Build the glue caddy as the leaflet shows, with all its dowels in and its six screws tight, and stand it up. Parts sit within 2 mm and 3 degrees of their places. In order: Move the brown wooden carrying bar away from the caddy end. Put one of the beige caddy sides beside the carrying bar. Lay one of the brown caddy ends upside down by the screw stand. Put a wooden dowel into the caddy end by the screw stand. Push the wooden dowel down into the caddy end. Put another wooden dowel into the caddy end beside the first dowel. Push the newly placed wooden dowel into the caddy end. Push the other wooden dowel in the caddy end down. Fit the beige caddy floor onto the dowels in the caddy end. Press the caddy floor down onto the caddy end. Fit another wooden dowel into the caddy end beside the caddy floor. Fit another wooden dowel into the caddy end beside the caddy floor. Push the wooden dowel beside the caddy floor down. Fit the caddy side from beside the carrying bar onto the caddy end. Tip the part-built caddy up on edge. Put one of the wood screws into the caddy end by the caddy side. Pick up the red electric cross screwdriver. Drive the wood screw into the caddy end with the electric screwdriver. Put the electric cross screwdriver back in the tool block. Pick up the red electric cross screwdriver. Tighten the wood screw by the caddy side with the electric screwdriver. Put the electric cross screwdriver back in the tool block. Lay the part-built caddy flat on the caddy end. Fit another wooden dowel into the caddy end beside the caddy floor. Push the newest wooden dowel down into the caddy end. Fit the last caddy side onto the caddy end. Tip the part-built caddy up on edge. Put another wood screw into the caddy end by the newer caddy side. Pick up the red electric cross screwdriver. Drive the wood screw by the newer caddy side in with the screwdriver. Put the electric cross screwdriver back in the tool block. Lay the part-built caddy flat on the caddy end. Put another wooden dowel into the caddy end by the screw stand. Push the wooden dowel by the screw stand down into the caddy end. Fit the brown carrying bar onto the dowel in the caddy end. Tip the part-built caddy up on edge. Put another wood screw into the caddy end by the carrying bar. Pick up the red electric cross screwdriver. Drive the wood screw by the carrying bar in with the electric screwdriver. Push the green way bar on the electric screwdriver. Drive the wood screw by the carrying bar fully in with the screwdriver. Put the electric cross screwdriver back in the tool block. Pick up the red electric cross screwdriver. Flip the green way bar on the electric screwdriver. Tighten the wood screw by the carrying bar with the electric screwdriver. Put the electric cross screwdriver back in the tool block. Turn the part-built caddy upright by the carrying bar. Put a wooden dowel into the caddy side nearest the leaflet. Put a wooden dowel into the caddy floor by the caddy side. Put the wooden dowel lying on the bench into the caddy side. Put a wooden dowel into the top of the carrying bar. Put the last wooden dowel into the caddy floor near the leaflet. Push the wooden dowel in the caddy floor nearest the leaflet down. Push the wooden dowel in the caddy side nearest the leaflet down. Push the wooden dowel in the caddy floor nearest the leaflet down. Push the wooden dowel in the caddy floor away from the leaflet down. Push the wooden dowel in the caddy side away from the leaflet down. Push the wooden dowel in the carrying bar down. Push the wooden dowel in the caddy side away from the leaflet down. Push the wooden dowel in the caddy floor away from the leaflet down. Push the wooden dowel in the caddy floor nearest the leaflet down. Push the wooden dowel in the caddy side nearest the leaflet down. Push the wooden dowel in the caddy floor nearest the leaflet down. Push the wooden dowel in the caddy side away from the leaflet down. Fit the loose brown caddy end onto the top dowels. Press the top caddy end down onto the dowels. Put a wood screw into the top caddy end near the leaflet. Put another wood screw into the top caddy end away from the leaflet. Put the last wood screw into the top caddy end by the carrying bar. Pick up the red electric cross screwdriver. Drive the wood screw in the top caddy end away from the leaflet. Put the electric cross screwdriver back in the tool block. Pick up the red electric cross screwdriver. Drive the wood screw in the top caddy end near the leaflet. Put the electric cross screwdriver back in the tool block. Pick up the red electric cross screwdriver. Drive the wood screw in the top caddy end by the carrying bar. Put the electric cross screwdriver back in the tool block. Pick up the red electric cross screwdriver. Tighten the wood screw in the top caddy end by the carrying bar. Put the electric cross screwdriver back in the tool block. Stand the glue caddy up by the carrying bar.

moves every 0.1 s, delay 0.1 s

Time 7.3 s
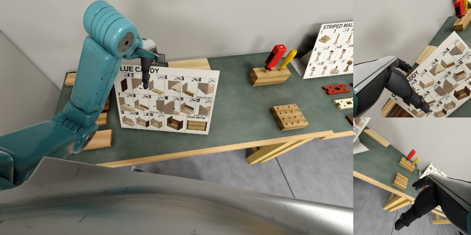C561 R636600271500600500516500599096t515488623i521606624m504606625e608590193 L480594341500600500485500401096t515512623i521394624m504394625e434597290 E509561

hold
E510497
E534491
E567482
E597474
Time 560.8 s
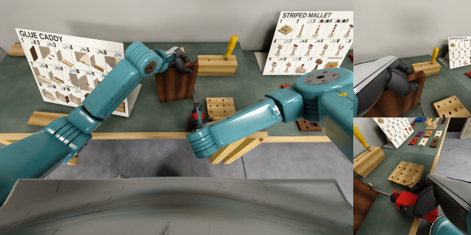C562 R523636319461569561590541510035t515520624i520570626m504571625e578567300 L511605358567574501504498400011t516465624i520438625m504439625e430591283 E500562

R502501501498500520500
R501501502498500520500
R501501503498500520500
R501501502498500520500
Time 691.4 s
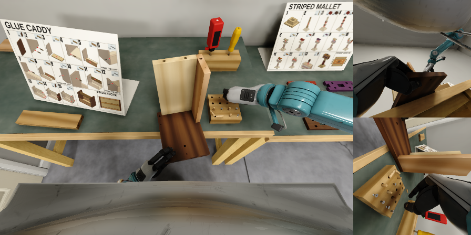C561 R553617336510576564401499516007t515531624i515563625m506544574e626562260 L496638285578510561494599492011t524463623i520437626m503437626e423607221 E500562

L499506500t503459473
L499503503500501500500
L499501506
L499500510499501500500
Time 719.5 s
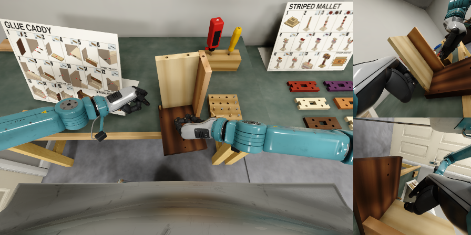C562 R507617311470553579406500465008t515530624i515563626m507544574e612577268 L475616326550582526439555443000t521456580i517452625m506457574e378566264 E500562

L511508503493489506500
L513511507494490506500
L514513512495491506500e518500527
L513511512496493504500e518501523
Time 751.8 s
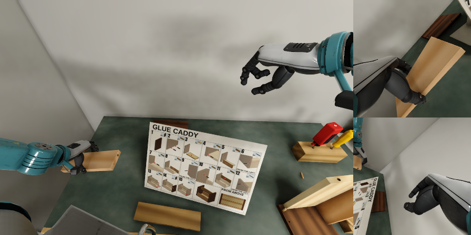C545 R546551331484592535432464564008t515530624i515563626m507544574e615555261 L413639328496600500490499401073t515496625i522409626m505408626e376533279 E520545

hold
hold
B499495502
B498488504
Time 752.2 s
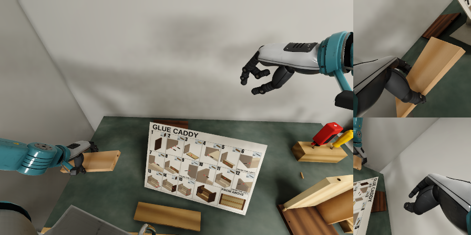C545 R546551331484592535432464564008t515530624i515563626m507544574e616555261 L413639328497600499490499400073t515496625i522409626m505408626e377533278 E520545

B497480506
L502498498500500500500 B495472509
B494464512
B493457514
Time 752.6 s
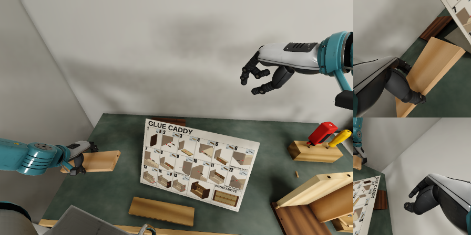C545 R547555327485592535433464565008t515530624i515563626m507544574e614560256 L414644325497600499489499401073t515496625i522409626m505408626e375538278 E520545

R502500499 B492451516
Lt505449488 B491446518
B490442520
B490438521
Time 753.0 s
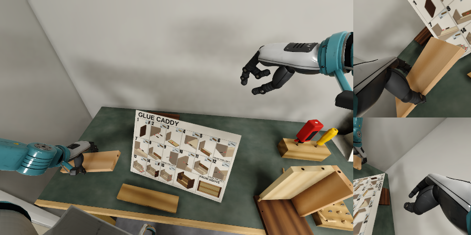C546 R547552327485592535432464564008t515530624i515563626m507544574e613557257 L414641324497600499490499401073t516496625i522409626m505408626e374535278 E520545

B490435522
B490433522
B489433522
B489433523
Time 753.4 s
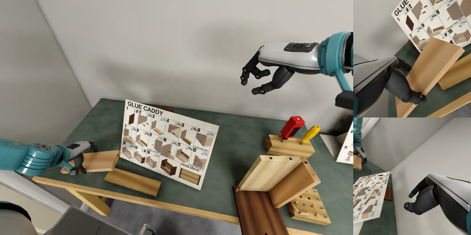C545 R552548330485592535432464564008t515530624i515563626m507544574e618553260 L419637327497600499490499401073t517496625i521409626m505408626e378531281 E520545

B490434522
B490436521
B490440520
B491444519
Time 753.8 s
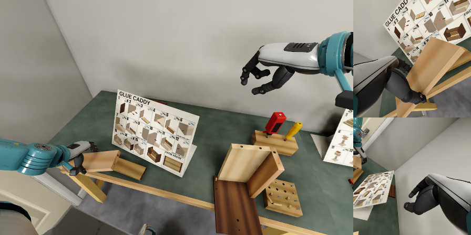C545 R545551329484592535432464564008t515530624i515563626m507544574e611556259 L411640326497600499490499401073t517496625i521409626m505408626e371534280 E520545

B492449517
B493455515
B493461513
B494468511
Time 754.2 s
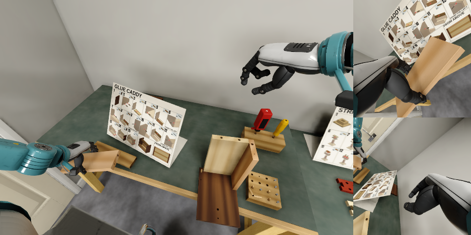C544 R546551331484592535432464563008t515530624i515563626m507544574e614555262 L413639327496600499491499400073t517496625i521409626m505408626e374533280 E520545

B496476508
L499500501 B497484506
B499492503
hold
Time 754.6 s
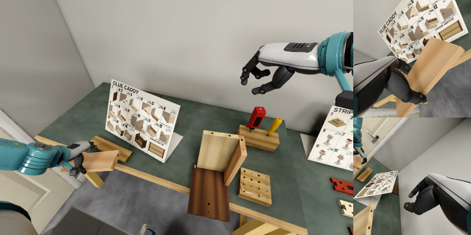C545 R545552328485592536433464565008t515530624i515563626m507544574e613557257 L411641327496600499489499401073t517496625i521409626m505408626e373535278 E520545

hold
hold
Lt502450488
hold
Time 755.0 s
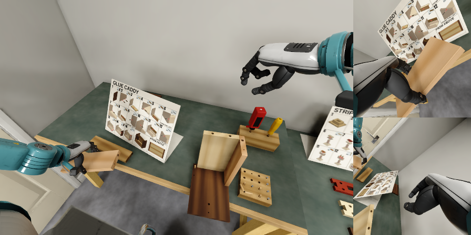C545 R545552328485592536433464565008t515530624i515563626m507544574e613557257 L412641327497600499489499401073t516496625i521409626m505408626e374535278 E520545

hold
hold
E497502
E479517
E452540
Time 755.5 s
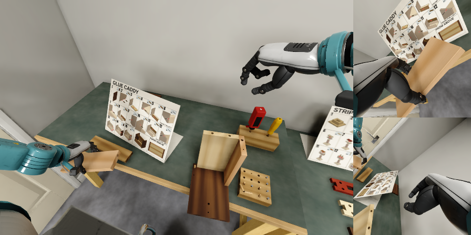C545 R545552328485592536433464565008t515530624i515563626m507544574e613557257 L411641327497600499489499401073t516496625i521409626m505408626e374535278 E520545

E430559
E427562
E447546
hold
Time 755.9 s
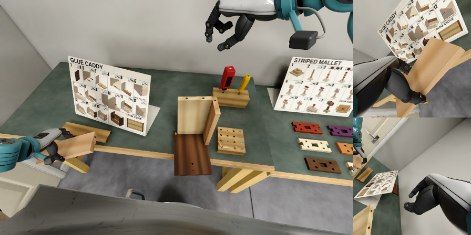C555 R526550341478592532421464549008t515530624i515563626m507544574e607555285 L396639312497600499510499400073t516496625i521409626m505408626e369533257 E504559

hold
hold
hold
hold
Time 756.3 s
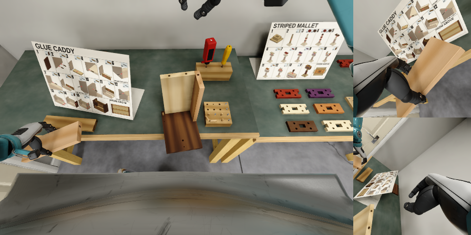C563 R507547339474592529415464539008t515530624i515563626m507544574e595552294 L381636295497600498522499402073t516496625i521409626m505408626e361530237 E500562

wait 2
Rt509504500i500507501m499500503
Rt534518494i500532499m498504523
Rt548536481i503558488m496541549
Rt540550465i509565475m498594534
Rt511555457i509546474m499599504
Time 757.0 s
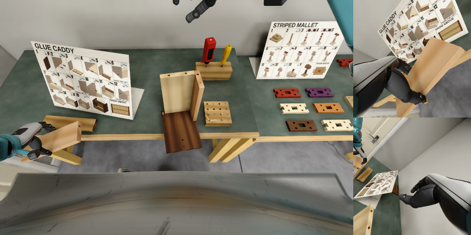C562 R507547342474592528415464538011t548546619i516595625m505550603e596551299 L382635295497600498524499403073t516496625i521409626m505408626e364529237 E500562

Rt490541467i508521483
Rt491520482i504505495
Rt493506496i499493507
Rt498490507i493469522m499468517
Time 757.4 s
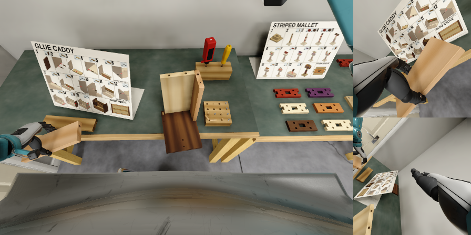C562 R507547342474592528415464538027t559601576i526640600m504648608e596551299 L382635295497600498524499403073t516496625i521409626m505408626e364529237 E500562

Rt492475513i491438527m500418509
Rt481461510i494422516m502404476
Rt469454498i498439503m503434454
Rt475466493i501468496
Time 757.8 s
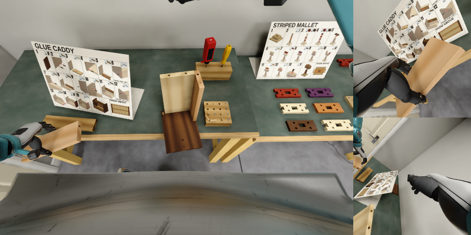C562 R507547342474592528415464538000t548579588i516581629m504568616e596551299 L382635295497600498524499403073t516496625i521409626m505408626e364529237 E500562

Rt485480495
Rt493495496i500497499m500498493
Rt496499499m500500494
R499502500t497499499m500500496 L506498502500500498500
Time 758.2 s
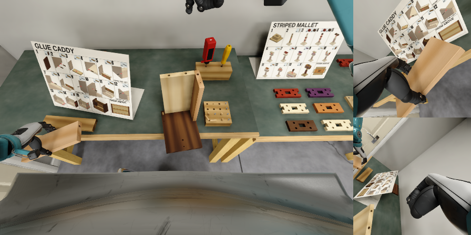C562 R507547342474592528415464538000t523545581i517548625m506543577e596551299 L382635295497600498524499403073t516496625i521409626m505408626e364529237 E500562

R496505499499501500500 L513496504501500495500
R493508499498501501500t499499500 L521494507502500492500
R491510499498501501500 L528492509503500489500
R491512499498501501500i500501500 L531490510503501488500
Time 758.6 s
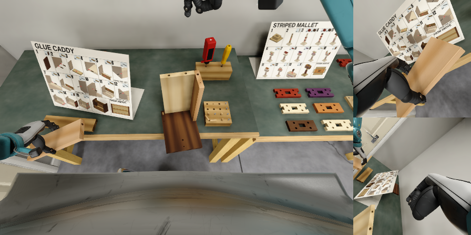C562 R505549342473593527415464539000t521544580i517547624m506544575e594553299 L389634297506600500523499403073t516496625i521409626m505408626e364530237 E500562

R492513498498501501500 L532489511503501488500
R493513499498502501500 L532490512503500488500
R492512501498502501500i500502501 L532491513503500487500
R492512501497501501500i500502501 L531491513503500487500
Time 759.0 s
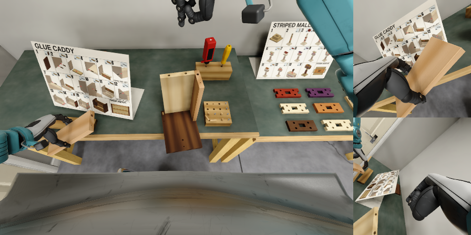C562 R502554341473593525417464542000t521544580i518546624m506544575e593556299 L402630302521598504523499403073t515496625i521409626m505408626e364532237 E500562

R492512500497501501500 L531490512503501487500
R491512499498502501500 L531490511503501488500
R490513499498502501500 L531491512502500488500t505450489
R490513499498501501500 L532492513502500488500
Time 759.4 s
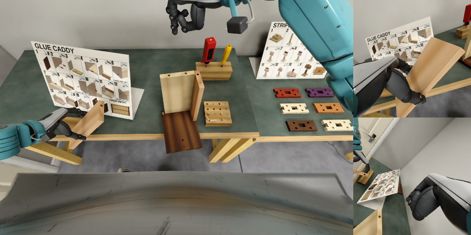C563 R498560339472593522419465547000t521544580i518547624m506544575e589559295 L415627306539592507520499402073t515496625i521409626m505408626e361538238 E500562

R490512500498501501500 L533493513503500488500
R491512500498502501500 L533494512503501487500
R491513499498502501500 L532495513503501487500
R492513500498501501500 L531497513503500488500
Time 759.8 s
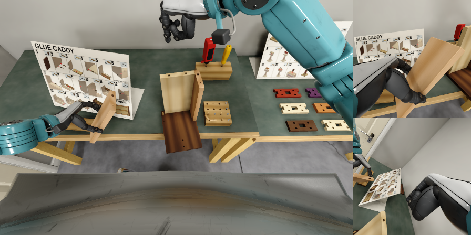C563 R493565339471594520420465550000t521544580i518547624m506544575e586563295 L430624311555583509519498402073t516496625i521409626m505408626e362547240 E500562

R492513500497501501500 L530499513503500488500
R492512500497501501500 L530500513503500487500
R491512500498502501500 L530500514503500487500
R491512500498502501500 L530501514503500488500
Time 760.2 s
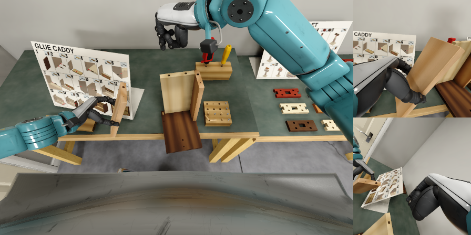C563 R490571339470594517422466552000t521544580i518547624m506544575e583566295 L444623317570571512518499402073t516496625i521409626m505408626e366560243 E500562

R490512500498501502500 L530502515503500488500
R490512499498501502500 L530502515503500488500
R491512499498502501500 L530502515503500488500
R493511499498502501500 L530502515503500488500
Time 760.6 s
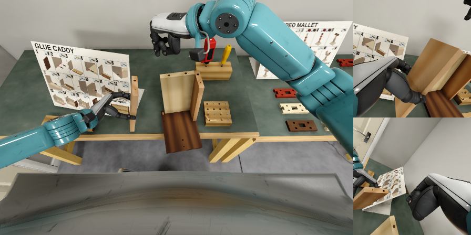C562 R486576341468594514423466554000t521544580i518547624m506544575e581569298 L460623326583554516519499402073t516496625i521409626m505408626e378577246 E500562

R494508500 L529503515503500488500
R496506500499500500500 L526503513502500489500
R498504499499500500500 L521503510502500491500
R499502499 L515501507502500494500
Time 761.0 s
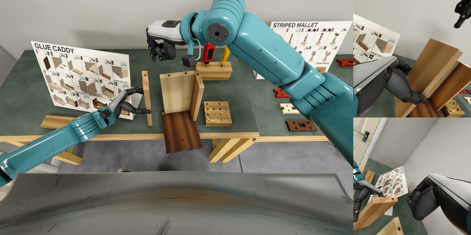C563 R483580338468594513425467557000t521544580i518547624m506544575e578571294 L472624330591539516517500401073t516496625i521409626m505408626e386589248 E500562

L510500505501500496500
L505500503
L501500501
hold
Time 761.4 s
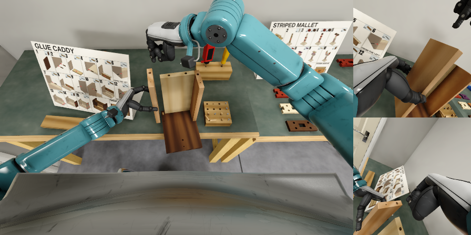C562 R483580340468594512424467556000t521544580i518547624m506544575e579571298 L476624334592534518519500402073t516496625i521409626m505408626e391591249 E500562

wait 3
L501500501
L503501501
L506501501
L508501501500500499500
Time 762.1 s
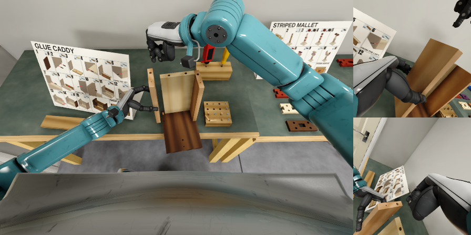C562 R483580340468594512424467556000t521544580i518547624m506544575e579571298 L477624334592534518519500402073t516496625i521409626m505408626e392592249 E500562

L508502500501500499500
L507502500
L506502500
L505502501500500499500
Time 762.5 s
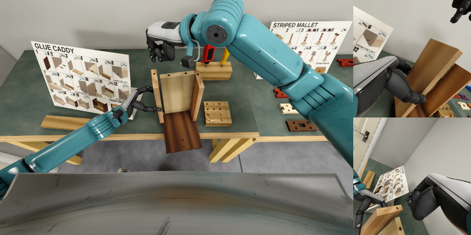C563 R483581338468594512425467557000t521544580i518547624m506544575e578572294 L479626332593533516517501401073t516496625i521409626m505408626e393595248 E500562

L504502500
Lt503450488
L501500500
hold
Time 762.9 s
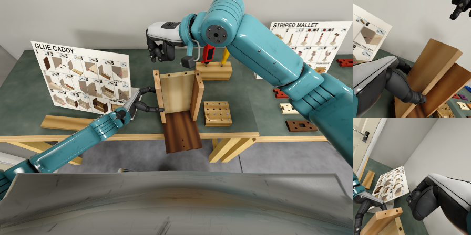C563 R483581338468594512425467557000t521544580i518547624m506544575e578572294 L481626333593532516517500401073t515496625i521409626m505408626e394596248 E500562

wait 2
L501500499
L501501499
L501503500
L500503500
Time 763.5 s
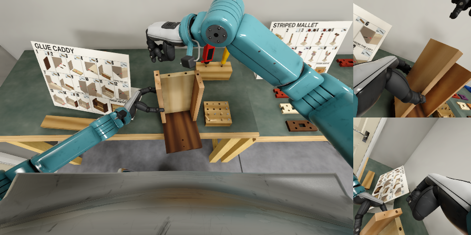C562 R483580340468594512424467556000t521544580i518547624m506544575e579571298 L482626335593532518519501402073t515496625i521409626m505408626e397595249 E500562

L500503500
L501503500
L500504500
L500504500
